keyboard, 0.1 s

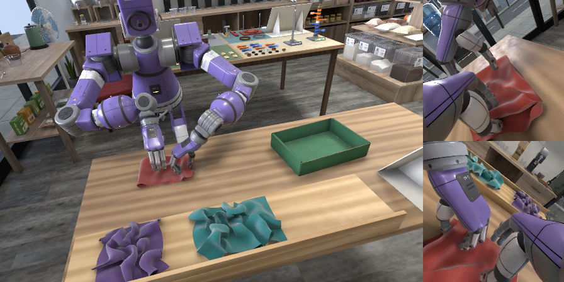R -232 600 759, 0 100 0, 22 0 -98, 59, tips 15 10 124, 21 84 126, 4 84 125, -13 85 122. L -156 641 766, -8 100 -2, 97 8 22, 26, tips 14 -27 124, 21 -67 125, 4 -68 125, -12 -68 122. Base. Camera 658, -4 57 82, 100 7 0

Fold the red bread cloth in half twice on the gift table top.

R> d1 f6 w1 L> z4 thumb 0 1 0
